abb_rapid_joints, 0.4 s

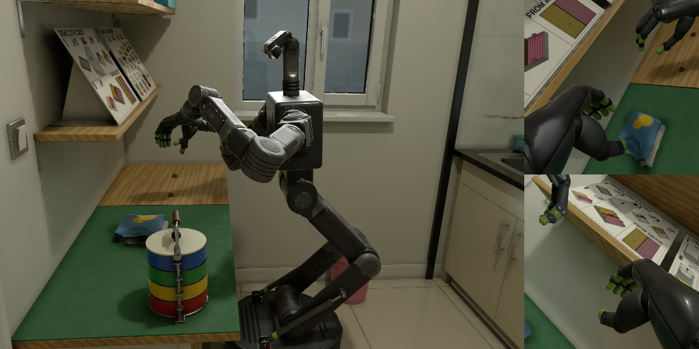R joints 35 23 -42 141 -6 -70 34, 449 -31 301, 74 24 -63, 56 31 77, 34, tips 16 22 124, 21 72 126, 4 71 125, -12 72 122, -27 74 109. L joints 83 67 -55 125 86 -69 20, 423 190 326, 14 -11 -98, -76 63 -18, 50, tips 15 -15 125, 21 -79 126, 4 -80 125, -13 -79 122, -27 -82 109. Torso joints 271. Base. Camera 305 1635 700, -11 -94 -31, -99 11 3
T_ROB_R: MoveAbsJ [35.0,23.1,-42.0,140.9,-6.3,-70.3,33.8], vmax, fine, tool0;
T_ROB_R: g_MoveTo 34.2;
T_ROB_R: Set_thumb [15.5,22.2,124.1];
T_ROB_R: Set_index [21.1,71.6,125.6];
T_ROB_R: Set_middle [4.1,71.3,125.2];
T_ROB_R: Set_ring [-12.1,71.5,121.7];
T_ROB_R: Set_little [-27.4,73.6,109.5];
T_ROB_L: MoveAbsJ [83.5,66.6,-55.0,125.3,86.3,-68.7,20.1], vmax, fine, tool0;
T_ROB_L: g_MoveTo 49.7;
T_ROB_L: Set_thumb [14.9,-14.7,124.5];
T_ROB_L: Set_index [21.0,-79.3,125.7];
T_ROB_L: Set_middle [3.8,-79.6,125.4];
T_ROB_L: Set_ring [-12.7,-79.4,121.9];
T_ROB_L: Set_little [-27.3,-82.1,109.1];
Set_torso [271.5];
Set_base [0.0,0.0,0.0];

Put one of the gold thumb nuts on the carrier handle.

T_ROB_R: MoveAbsJ [39.6,36.6,-25.1,143.2,23.6,-76.7,33.6], vmax, fine, tool0;
T_ROB_R: g_MoveTo 34.4;
T_ROB_R: Set_little [-27.3,73.6,109.5];
T_ROB_L: MoveAbsJ [83.4,66.7,-55.0,125.3,86.4,-68.7,20.0], vmax, fine, tool0;
T_ROB_L: g_MoveTo 49.9;
T_ROB_L: Set_thumb [15.0,-14.5,124.5];
T_ROB_L: Set_index [20.9,-79.1,125.7];
T_ROB_L: Set_middle [3.8,-79.3,125.3];
T_ROB_L: Set_ring [-12.7,-79.5,121.9];
T_ROB_L: Set_little [-27.2,-81.3,109.0];
Set_base [-0.1,0.1,0.0];
